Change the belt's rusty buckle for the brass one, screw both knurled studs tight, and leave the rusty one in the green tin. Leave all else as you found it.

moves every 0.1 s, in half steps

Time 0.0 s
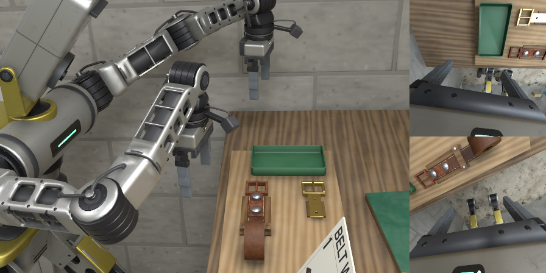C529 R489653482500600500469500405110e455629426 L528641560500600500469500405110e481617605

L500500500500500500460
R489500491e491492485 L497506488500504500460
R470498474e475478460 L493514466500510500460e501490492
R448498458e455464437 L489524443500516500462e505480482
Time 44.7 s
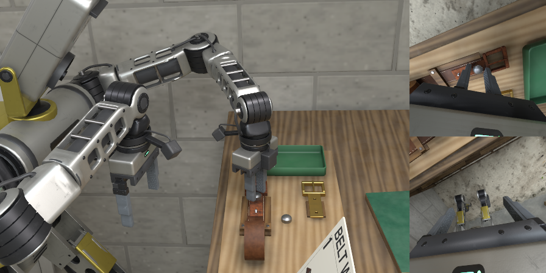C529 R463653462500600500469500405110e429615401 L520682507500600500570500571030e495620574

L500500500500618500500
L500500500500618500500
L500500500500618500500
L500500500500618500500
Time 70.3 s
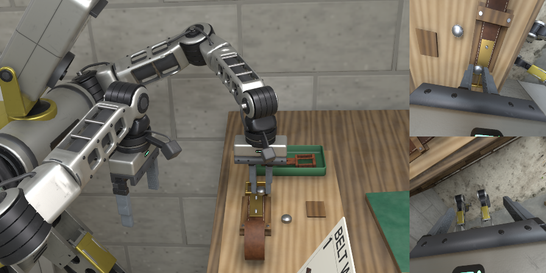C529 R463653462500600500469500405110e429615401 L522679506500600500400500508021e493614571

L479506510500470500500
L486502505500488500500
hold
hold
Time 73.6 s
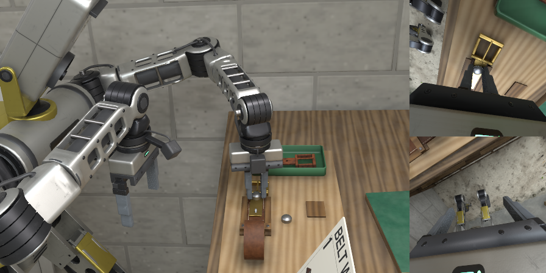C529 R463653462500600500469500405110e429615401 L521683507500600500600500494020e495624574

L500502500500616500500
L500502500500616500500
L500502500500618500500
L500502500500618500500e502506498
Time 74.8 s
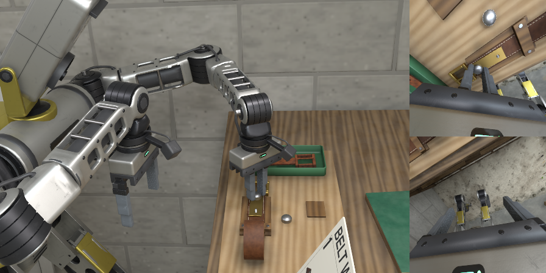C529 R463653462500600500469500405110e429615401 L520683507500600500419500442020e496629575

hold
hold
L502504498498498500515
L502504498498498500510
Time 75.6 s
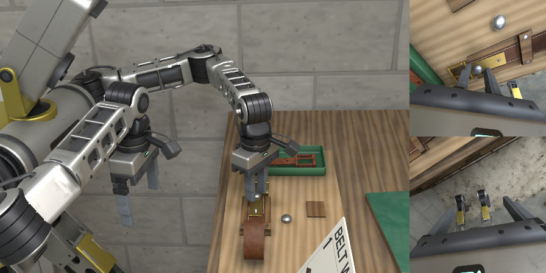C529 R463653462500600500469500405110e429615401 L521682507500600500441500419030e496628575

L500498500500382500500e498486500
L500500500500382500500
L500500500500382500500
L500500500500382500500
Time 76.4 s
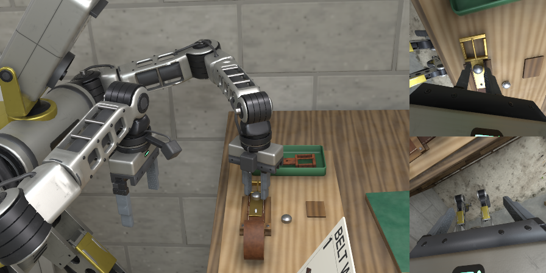C529 R463653462500600500469500405110e429615401 L521682507500600500586500449030e495624575

L500500500500382500500
L500500500500382500500
L500498498500382500500
L500500498500382500500e496482496
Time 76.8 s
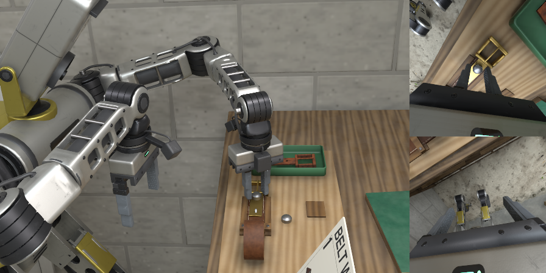C529 R463653462500600500469500405110e429615401 L521682507500600500589500545030e495623574

L500502500500382500500
L500500500500382500500
L500500500500382500500
L500500500500382500500
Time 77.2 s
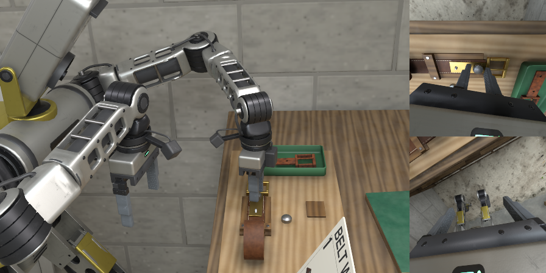C529 R463653462500600500469500405110e429615401 L521682507500600500522500598030e494620574

L500500500500380500500
L500504500500380500500
L500506500500390500470e496484494
L500504500500432500500
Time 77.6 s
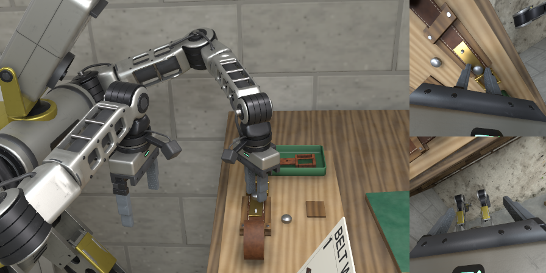C529 R463653462500600500469500405110e429615401 L521683507500600500439500579028e494617573

L500500500500476500500
L500500500500496500500
L500500500500508500500
L500500500500550500500
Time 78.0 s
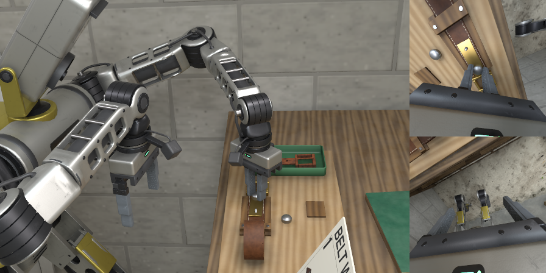C529 R463653462500600500469500405110e429615401 L521683507500600500432500574021e493616573

L500502500500594500500
L500500500500614500500
L500500500500618500500
L502502500500620500500
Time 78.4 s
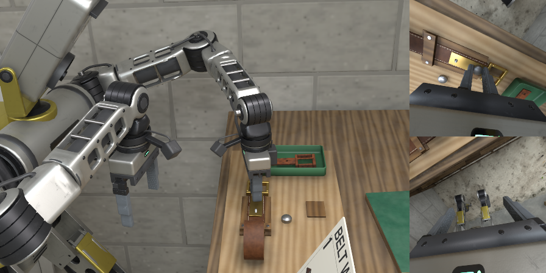C529 R463653462500600500469500405110e429615401 L520683507500600500504500600021e494620574

L502502500500618500500
L502502498500618500500e500506504
L502502498500618500500
L502502498498620500500
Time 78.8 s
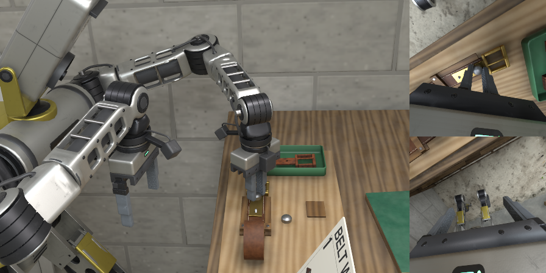C529 R463653462500600500469500405110e429615401 L520683507500600500580500560020e495622574

L502502500498620500500
L500502500500618500500
L500502500500618500500
L500502500500618500500e502508500
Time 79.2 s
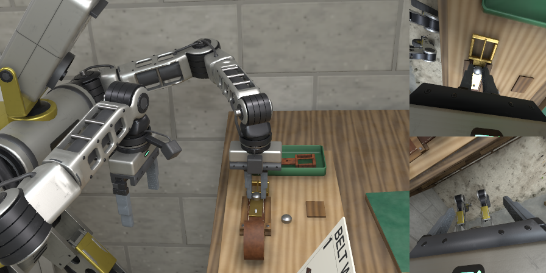C529 R463653462500600500469500405110e429615401 L521683507500600500597500475020e495625574

L500502500500618500500
L500502500500618500500
L500502500500620500500
L500502500500620500500e500504502
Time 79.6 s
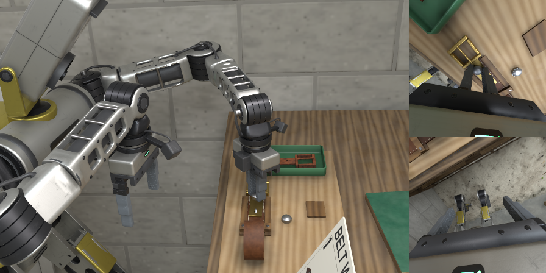C529 R463653462500600500469500405110e429615401 L521683507500600500541500409020e496627575

L500502500500618502500
L500502500500620500500
L500502500500618500500
L500502500500618500500
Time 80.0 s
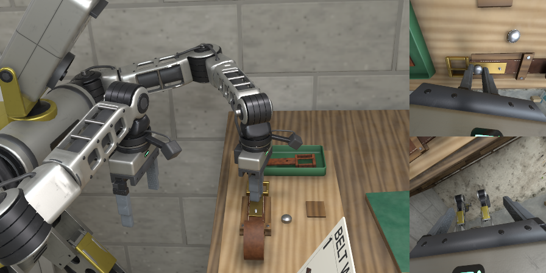C529 R463653462500600500469500405110e429615401 L521683507500600500455500411020e496628575

L500502502500610500500
L502502502500570500500
L502502502500526500500
hold
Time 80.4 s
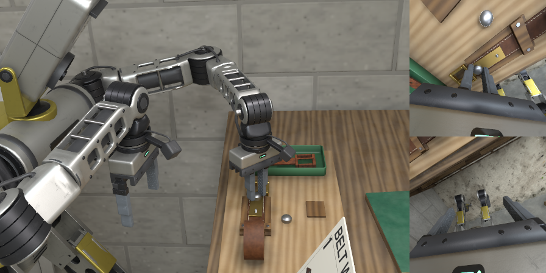C529 R463653462500600500469500405110e429615401 L521683507500600500416500446020e496629575

hold
L500502500500498500515
L500502500500498500510
hold
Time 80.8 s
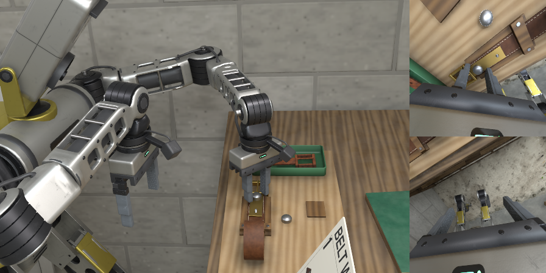C529 R463653462500600500469500405110e429615401 L521683507500600500416500446033e496630575

hold
L500498500500492500500e498490502
L502496500500450500500
L500492500500406500500
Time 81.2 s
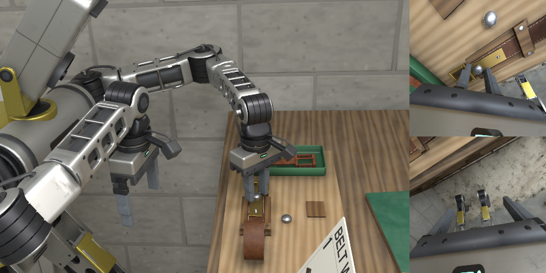C529 R463653462500600500469500405110e429615401 L521683507500600500426500433030e496628575

L500496502500386500500
L500498502500382500500
L500500500500382500500
L500500498500382500500e498488498
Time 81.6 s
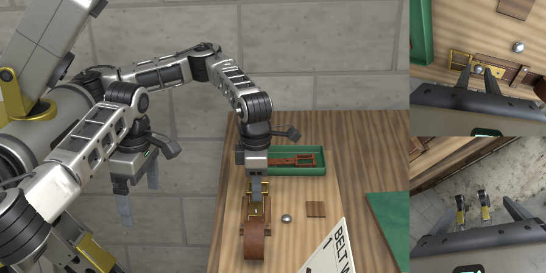C529 R463653462500600500469500405110e429615401 L521682507500600500492500400030e496627575

L500500498500382500500
L500500500500382500500
L500500500500382500500
L500500500500382500500e498486498
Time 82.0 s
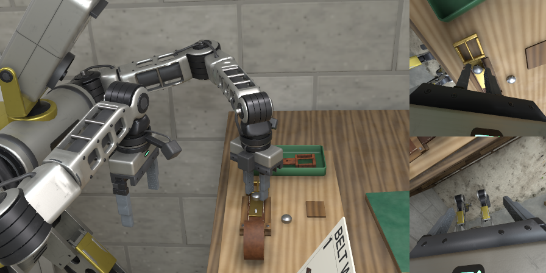C529 R463653462500600500469500405110e429615401 L521682507500600500580500440030e495625574

L498498500500382500500
L500498500500382500500
L500500500500382500500
L500500500500382500500
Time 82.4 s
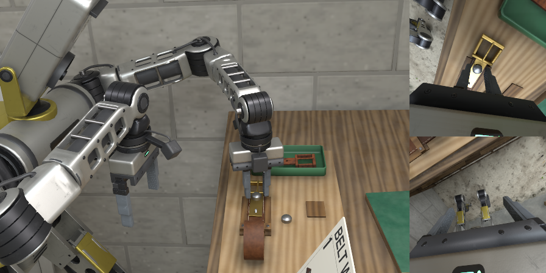C529 R463653462500600500469500405110e429615401 L521682507500600500599500513030e495623574

L500502500500382500500
L500502500500382500500e496484498
L500500500500382500500
L498498500500382500500
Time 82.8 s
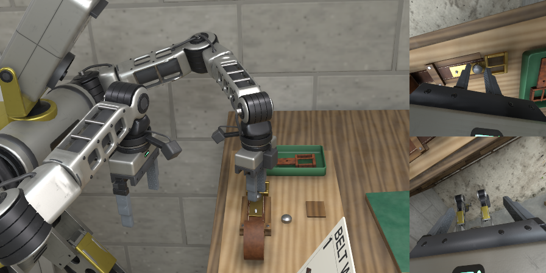C529 R463653462500600500469500405110e429615401 L521682507500600500543500590030e494620574

L500500500500380500500
L500500500500380500500
L500504500500382500500
L498506500500390500470e496482494
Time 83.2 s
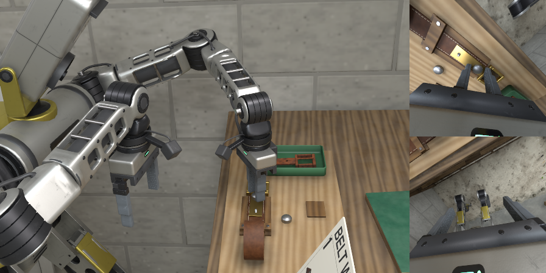C529 R463653462500600500469500405110e429615401 L521683507500600499456500590030e494618574

L498504500502430500500
hold
L500502500
L500502500500508500500
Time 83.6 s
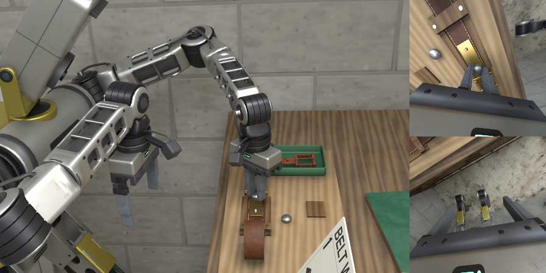C529 R463653462500600500469500405110e429615401 L520683507500600500431500572021e493616573

L500502500500550500500
L500502498500594502500
L500502500500614500500
L500502500500618500500
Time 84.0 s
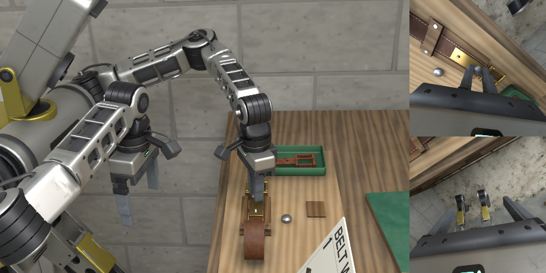C529 R463653462500600500469500405110e429615401 L520683507500600500481500598021e494618573

L500502500500620500500
L500502500500618502500
L500502500500618502500
L500502500500618500500e502506500
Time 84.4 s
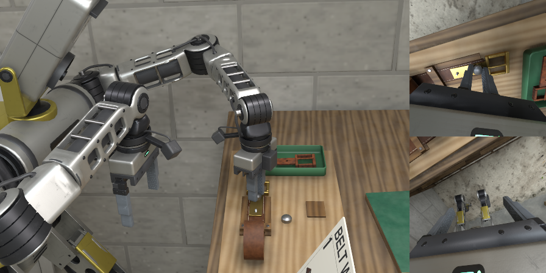C529 R463653462500600500469500405110e429615401 L520683507500600500564500577020e495622574

L500502500500620500500
L500502500500620500500
L500502500500620500500
L500502500500618500500
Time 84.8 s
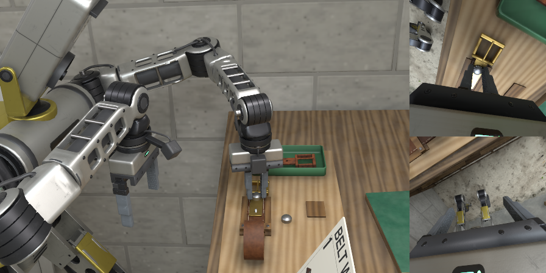C529 R463653462500600500469500405110e429615401 L521683507500600500600500508020e495624574

L500502500500618500500
L500502498500618500500e500506502
L500502498500618500500
L500502500500620500500
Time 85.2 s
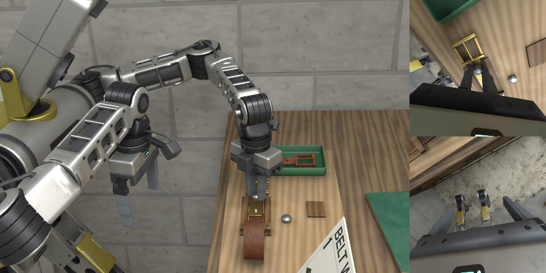C529 R463653462500600500469500405110e429615401 L521683507500600500561500421020e496626574

L500502500500620502500
L500502500500618502500
L500502500500620500500e500504502
L500502500500620500500
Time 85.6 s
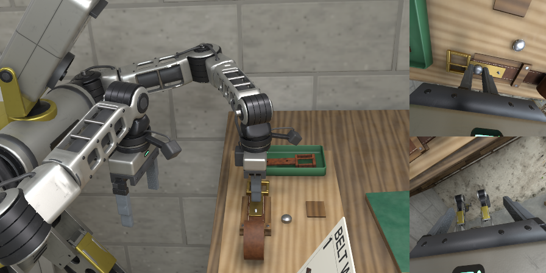C529 R463653462500600500469500405110e429615401 L521683507500600500476500403020e496628574

L500500500500618500500
L502500500500610500500
L502500500498570500500
L502500500500524500500
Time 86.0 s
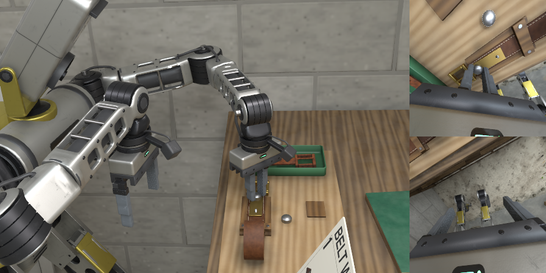C529 R463653462500600500469500405110e429615401 L521683507500600500418500442020e496629575

L502500500500504500500
hold
L502500500500500500514
L502500500500500500510
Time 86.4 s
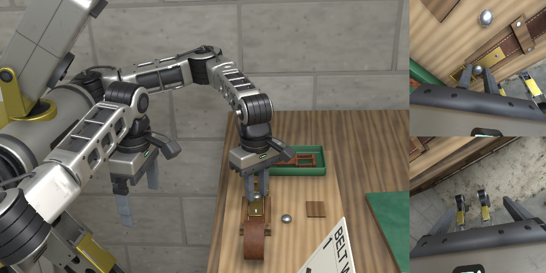C529 R463653462500600500469500405110e429615401 L521683507500600500416500446034e496629575

L500500498500490500500
L498496500500450500500
L498494500500406500500e498486500
L500496500500384500500
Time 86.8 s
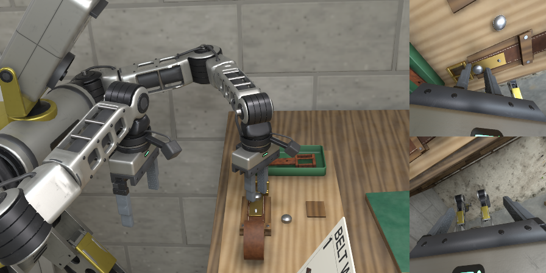C529 R463653462500600500469500405110e429615401 L521683507500600500432500426030e496628574

L500498500500382500500
L500500500500382500500
L500500500500382498500
L500500500500382498500e498488500
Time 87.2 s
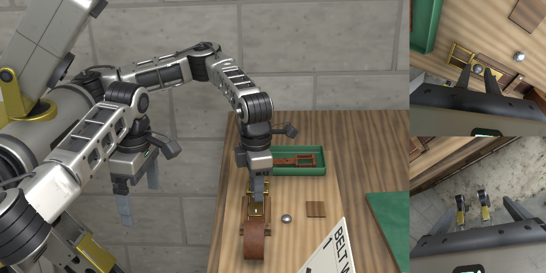C529 R463653462500600500469500405110e429615401 L521682507500600500525500403030e496626574

L500500500500380500500
L500500500500380500500
L500500500500382500500
L500500500498382500500e498488500
